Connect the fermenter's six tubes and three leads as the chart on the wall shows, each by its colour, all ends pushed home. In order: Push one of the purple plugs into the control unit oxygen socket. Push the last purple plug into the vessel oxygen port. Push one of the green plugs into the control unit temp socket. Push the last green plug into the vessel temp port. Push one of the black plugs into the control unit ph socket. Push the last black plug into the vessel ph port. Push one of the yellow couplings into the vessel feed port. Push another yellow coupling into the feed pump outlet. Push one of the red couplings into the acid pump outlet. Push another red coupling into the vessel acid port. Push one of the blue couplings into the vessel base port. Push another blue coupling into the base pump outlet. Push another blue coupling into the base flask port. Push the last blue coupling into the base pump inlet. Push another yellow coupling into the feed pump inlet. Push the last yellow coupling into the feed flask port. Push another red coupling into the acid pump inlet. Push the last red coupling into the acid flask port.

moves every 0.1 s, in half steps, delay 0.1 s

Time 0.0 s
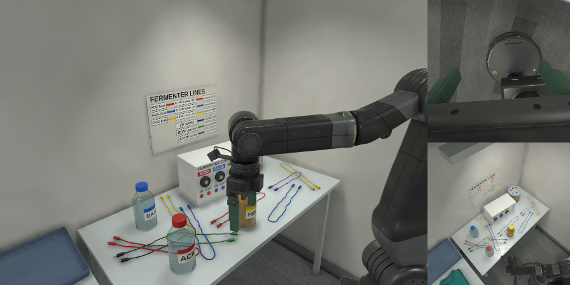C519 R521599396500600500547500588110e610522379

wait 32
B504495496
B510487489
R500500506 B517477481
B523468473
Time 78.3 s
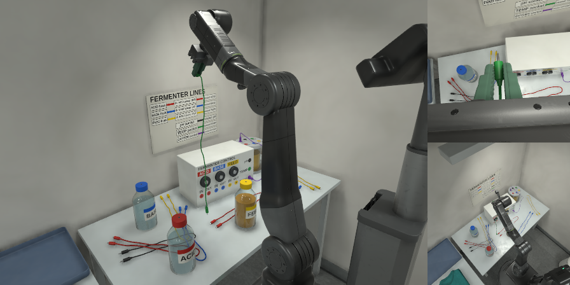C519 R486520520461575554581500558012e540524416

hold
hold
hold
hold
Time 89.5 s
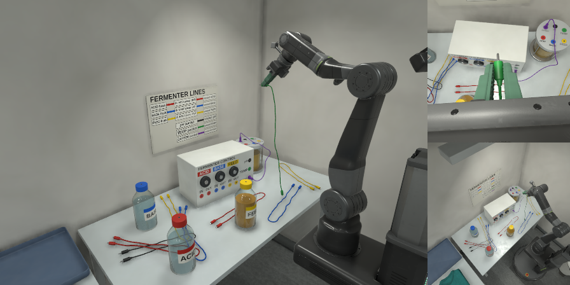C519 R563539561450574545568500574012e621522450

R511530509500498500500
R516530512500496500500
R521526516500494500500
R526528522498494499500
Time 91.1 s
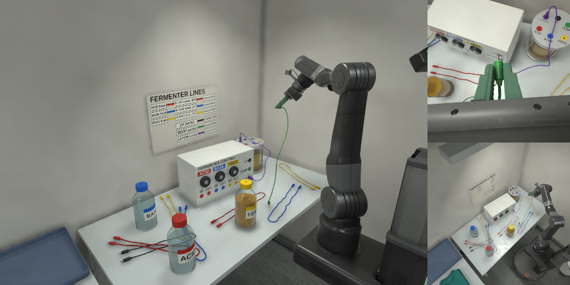C519 R585568581441574532548500588012e616522469

hold
hold
hold
R497500497
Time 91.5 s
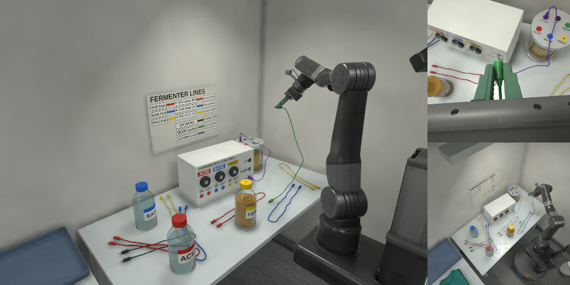C519 R585568581441574532548500588012e616522469

hold
hold
hold
hold
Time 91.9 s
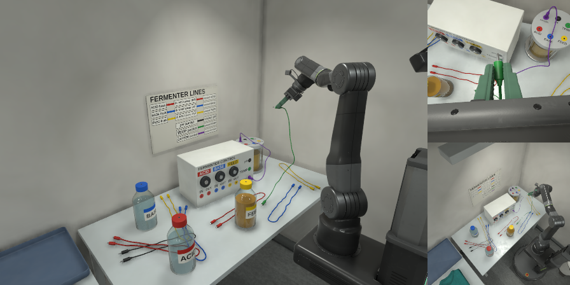C519 R585568581441574532548500588012e616522469

R515522513500494500500
R529546528500488500500
R532556536500486500500
R530556532500486500500
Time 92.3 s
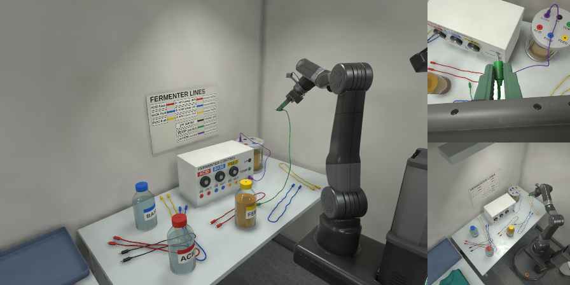C519 R589575585439574528543500590012e617523477

R529556528500486500500
R529556528501488498500
R527558524501490498500
R525560520500490500500
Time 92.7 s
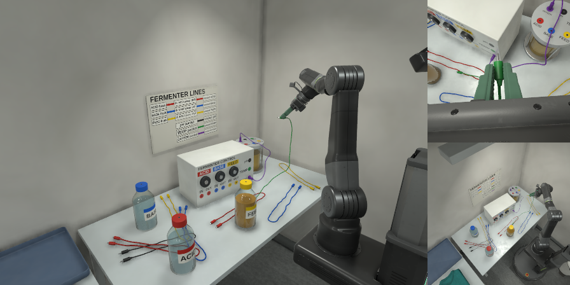C519 R595588592437574522533500594012e618527489

R520564517500490500500
R514566518500492500500
R511566515500494500500
R514566512500496500500
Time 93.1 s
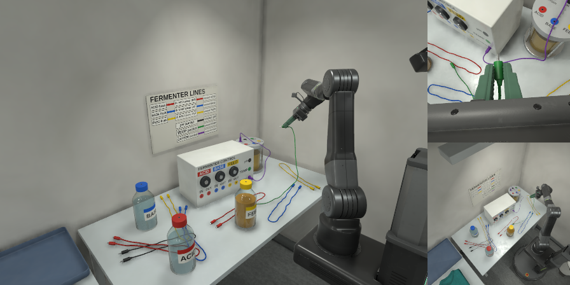C519 R599602597435574517527500596012e620531500

R511564509500498500500
R505560507
R493560502499502502500
R483562498497506503500
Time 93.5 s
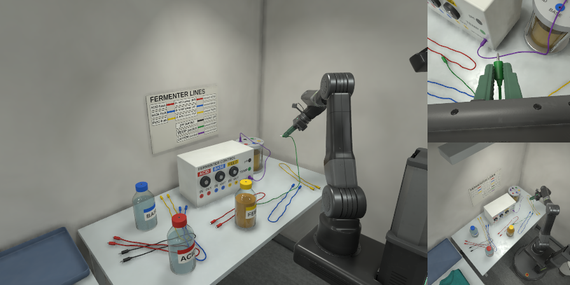C519 R601617599435574516525501597012e621534507

R471560493496512505500
R464558490495516506500
R458556487495518506500
R457554486492518506500
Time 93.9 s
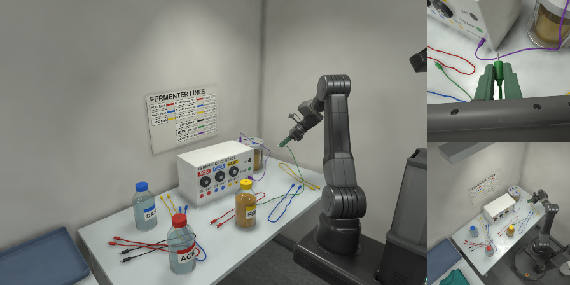C519 R594631598433572520534506594012e619536510

R458548484492520506500
R459542480495522506500
R459534477495524506500
R459528474492524506500
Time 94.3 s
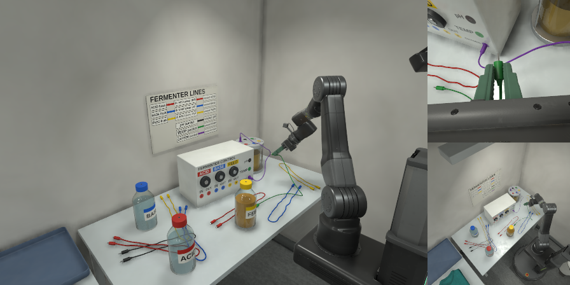C519 R585642595434570527548513587012e615536510

R460522473492524506500
R461518471493526508500
R461516471493526508500
R464516474492526506500
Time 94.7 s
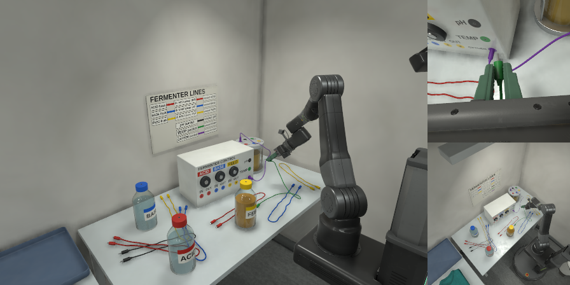C519 R576647589436568536564520574012e611534507

R469516475493524505500
R472514478495522506500
R475508483495518506500
R478506486496512505500
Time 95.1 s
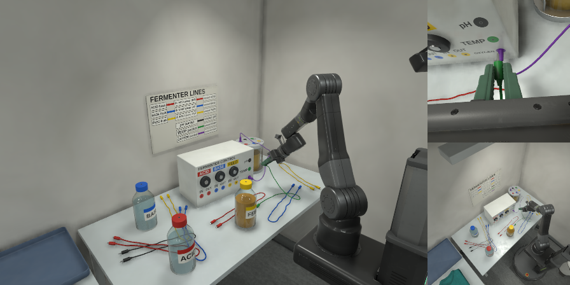C519 R569651585440568543575527561012e608533505

R485504490497508503500
R491502492499506502500
hold
hold
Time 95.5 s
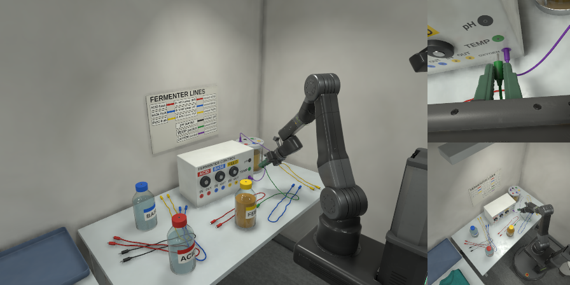C519 R566652583442567546578530556012e607533504

hold
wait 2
R498502499
R496508502
R492514506
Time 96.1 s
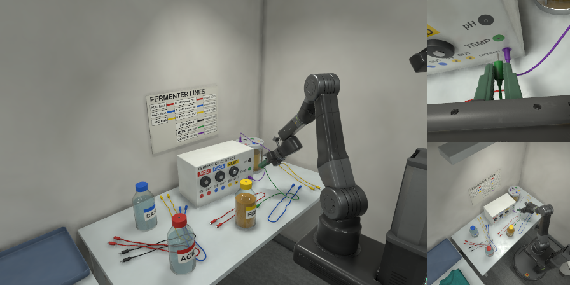C519 R566652583442567545578529556012e606534505

R486518509
R482524511
R481526513
R482526511
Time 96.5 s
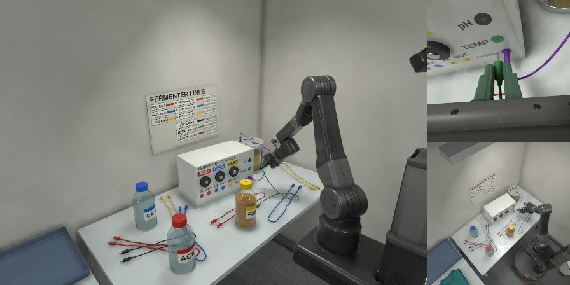C519 R562657586442568545578529556012e604537511

R485522508
R490514505498500499500
R494506500
R497502497501500498500
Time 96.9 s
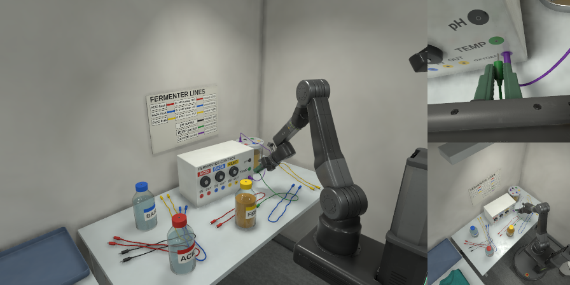C519 R560661588442568545578529556012e602540515

hold
hold
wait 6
R497498503
R495498509
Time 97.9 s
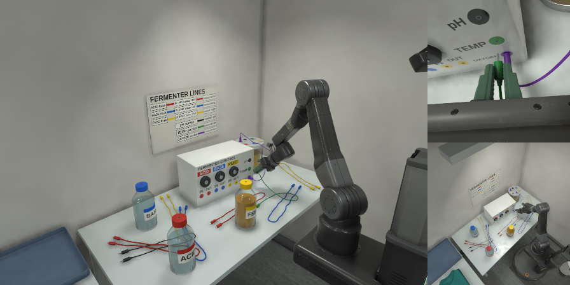C519 R559662588443568545578529556012e602540515

R494498510
R492498512
R491498511
R491498511
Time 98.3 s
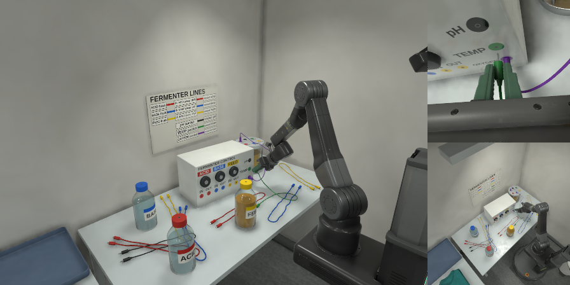C519 R558662591443568545578529556012e600541516

R495498506
hold
hold
hold
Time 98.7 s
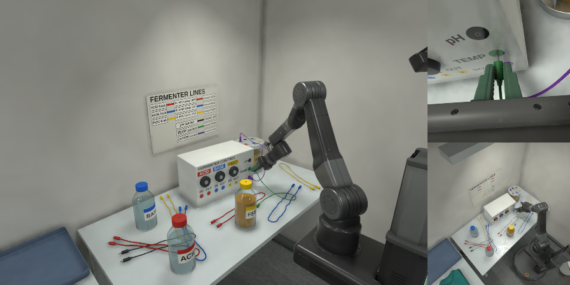C519 R557662592443568545578529556012e600542517

hold
R498498499
R497498497
hold
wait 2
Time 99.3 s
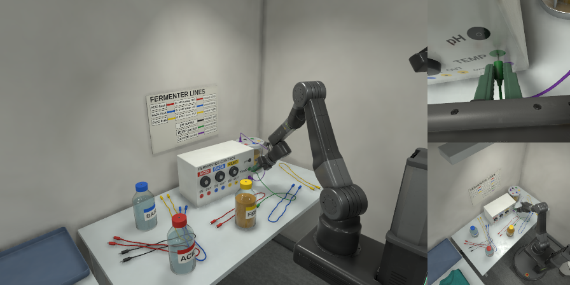C519 R556662592443568545578529556012e600542516

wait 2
R499500502
R497500503
R497500503
R498500506
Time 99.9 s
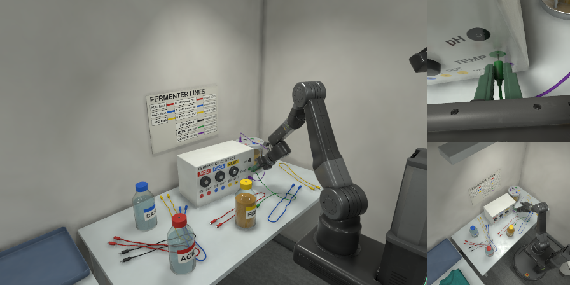C519 R556662593442568545578529556012e599542517

R498500506
R498500506
hold
hold
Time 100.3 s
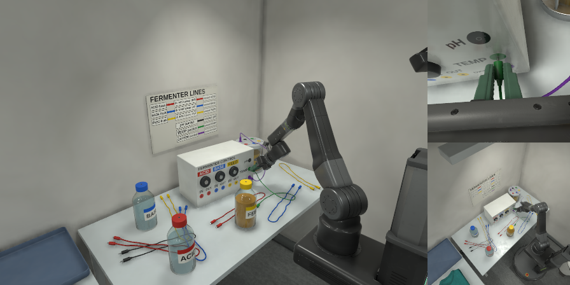C519 R555662593442568545578529556012e599542517

hold
R498498506
R495498509
R494498510
R492498512
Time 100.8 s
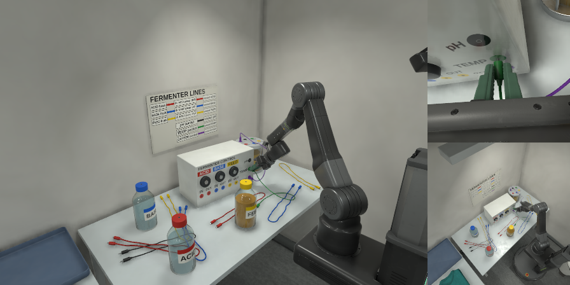C519 R555662594442569544578529556012e599543518

R491498516
R490498518
hold
hold
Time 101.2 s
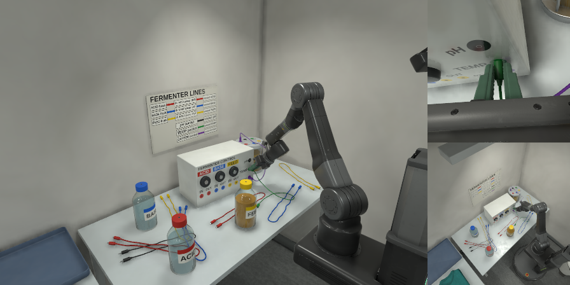C519 R554662595443569544578529556012e598543518

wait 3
R495500509
R498500506
R500500503
R503500500
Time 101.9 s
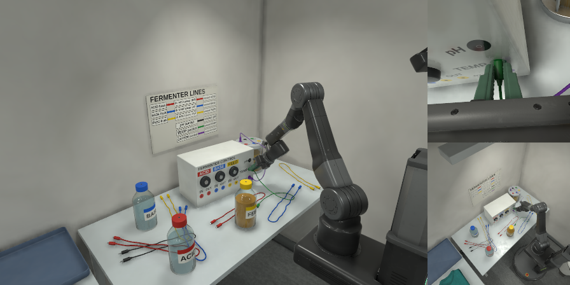C519 R554662595442569544578529556012e598543518

hold
hold
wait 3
R503500497
R505498494
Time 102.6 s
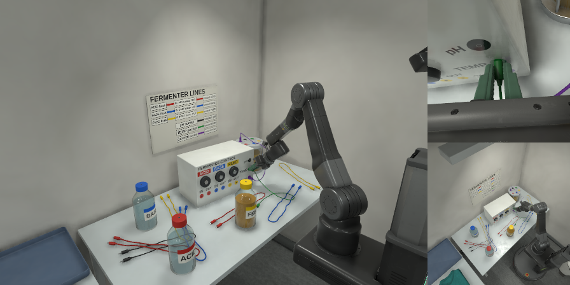C519 R554662595442568545578529556012e599543518

hold
hold
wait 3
R503500497500500500515
R503500500
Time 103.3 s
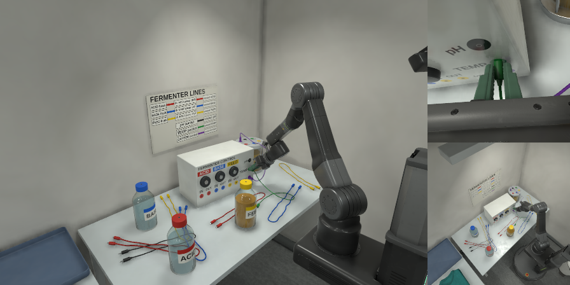C519 R554662595442568545578529556012e599543518

hold
hold
hold
hold
hold
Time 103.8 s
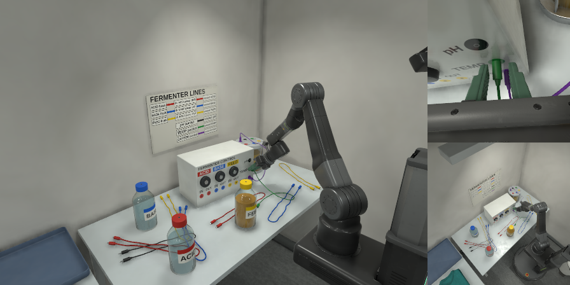C519 R555662595442568545578529556027e599543518

hold
R501494496
R507488492
R513478485
R519470482
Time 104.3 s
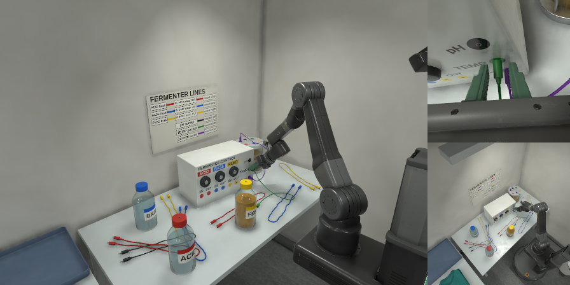C519 R556660594442568545578529556027e600541516

R523464480
R525462477
R523466477500496500500
R517474478501488498500
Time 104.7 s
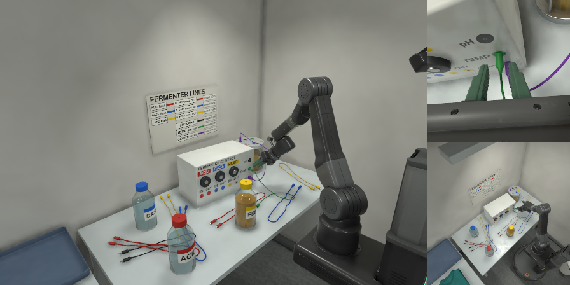C519 R561652589442568545577529557027e604536508

R510486480503480500500
R506492481504474501500
R503498481507470501500
R499502480507468501500
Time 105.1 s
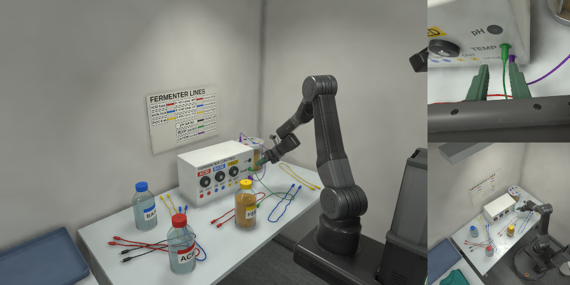C519 R563650585434566535565527571027e607536508

R497504479504466501500
R497506479504466501500
R500504482506466500500
R500504482506466500500
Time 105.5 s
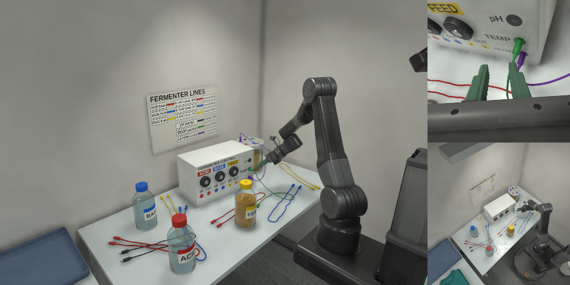C519 R562652581427565520544524587027e608538513

R499504480507466501500
R499504480507466501500
R499504480506466500500
R500506479504466501500
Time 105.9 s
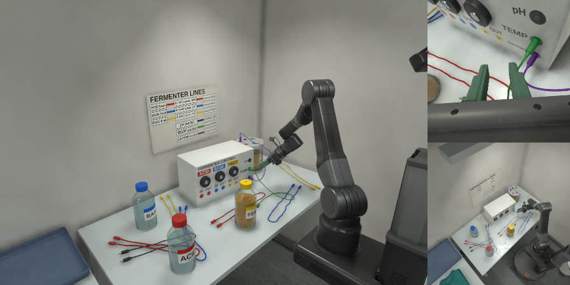C519 R562653577424564503520519596027e608541517

R500506479506466500500
R500506479507468501500
R500504479506468502500
R501504477506466500500
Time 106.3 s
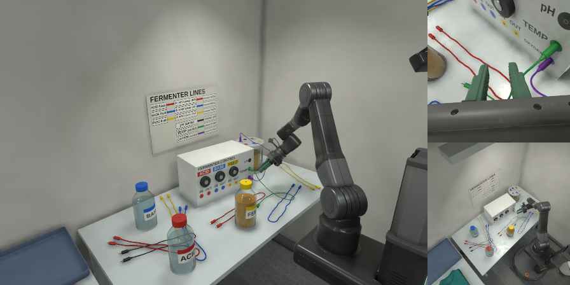C519 R563654573424564486495515599027e607544521

R500506479506466500500
R499504480506466500500
R502504480506466500500
R502506480507466501500
